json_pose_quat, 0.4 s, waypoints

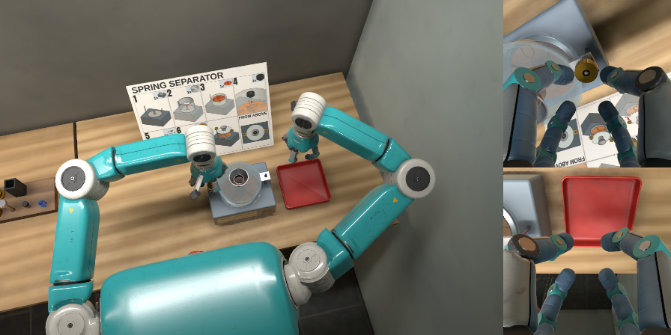R 384 -341 219, 0 0 -100, -71 -71 0, 37, tips 0 -25 123, 25 0 123, 0 25 123, -25 0 123. L 361 -79 205, 0 0 -100, -30 95 0, 36, tips 0 24 123, 25 0 123, 0 -25 123, -25 0 123. Base. Camera -77 -110 1246, 39 -8 -92, -21 -98 -1
{"right": {"position": [0.384, -0.341, 0.219], "rotation": [0.001, 0.924, -0.383, -0.001], "gripper": 0.037, "thumb": [0.000, -0.025, 0.123], "index": [0.025, 0.000, 0.123], "middle": [0.000, 0.025, 0.123], "ring": [-0.025, 0.000, 0.123]}, "left": {"position": [0.361, -0.079, 0.205], "rotation": [0.002, 0.153, -0.988, 0.000], "gripper": 0.036, "thumb": [0.000, 0.024, 0.123], "index": [0.025, 0.000, 0.123], "middle": [0.000, -0.025, 0.123], "ring": [-0.025, 0.000, 0.123]}, "base": [0.000, 0.000, 0.000]}

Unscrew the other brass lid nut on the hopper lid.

{"right": {"index": [0.025, 0.000, 0.124]}, "left": {"position": [0.360, -0.079, 0.164], "rotation": [-0.003, 0.114, -0.993, 0.000], "thumb": [0.000, 0.025, 0.123]}}
